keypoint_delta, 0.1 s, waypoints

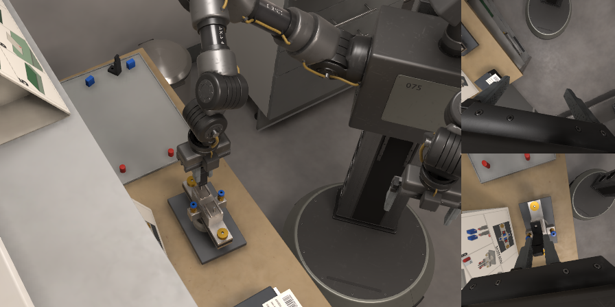R 1 1303 848, 0 100 1, 88 0 48, 21. L 435 1160 679, 0 100 0, 97 0 -25, 110. Base. Camera 1502, 4 82 57, 100 -5 0

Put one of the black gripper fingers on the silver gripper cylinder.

R503512494512499504493499493 L500501501 B500500500
